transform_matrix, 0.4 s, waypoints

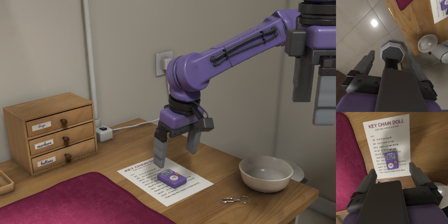R 686 -156 81, 14 -15 -98, -72 -69 0, 94. L 470 90 288, 0 0 -100, 0 -100 0, 94. Camera 668 645 478, 4 -94 -34, -100 -4 -1
right matrix: 0.678 -0.722 0.139 0.686 -0.707 -0.692 -0.147 -0.156 0.203 0.001 -0.979 0.081; gripper: 0.094
left matrix: 1.000 0.001 0.001 0.470 0.001 -1.000 0.000 0.090 0.001 0.000 -1.000 0.288; gripper: 0.094

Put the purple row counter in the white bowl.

right matrix: 0.679 -0.721 0.142 0.691 -0.706 -0.693 -0.147 -0.159 0.205 -0.001 -0.979 0.057; gripper: 0.068
left matrix: 1.000 0.001 0.001 0.469 0.001 -1.000 0.000 0.090 0.001 0.000 -1.000 0.289
